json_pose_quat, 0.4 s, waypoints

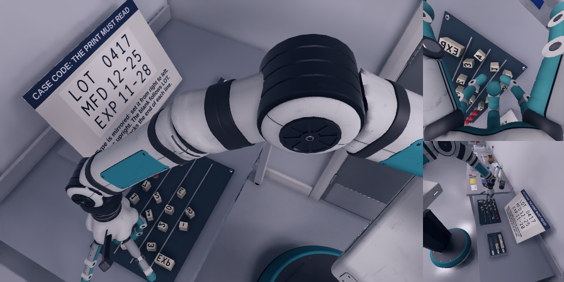R 513 440 61, -7 4 -100, 100 0 -7, 92, tips 0 -119 127, 112 -36 129, 13 18 146, 13 -17 94, -21 -7 147. Base. Camera 194 454 849, 41 -37 -83, -66 -75 0
{"arm": {"position": [0.513, 0.440, 0.061], "rotation": [0.040, -0.708, -0.705, 0.009], "gripper": 0.092, "thumb": [0.000, -0.119, 0.127], "index": [0.112, -0.036, 0.129], "middle": [0.013, 0.018, 0.146], "ring": [0.013, -0.017, 0.094], "little": [-0.021, -0.007, 0.147]}, "base": [0.000, 0.000, 0.000]}

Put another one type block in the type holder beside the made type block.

{"arm": {"position": [0.511, 0.446, 0.053], "rotation": [0.041, -0.707, -0.706, 0.007], "index": [0.112, -0.037, 0.129], "middle": [0.013, 0.018, 0.147], "little": [-0.022, -0.007, 0.148]}}
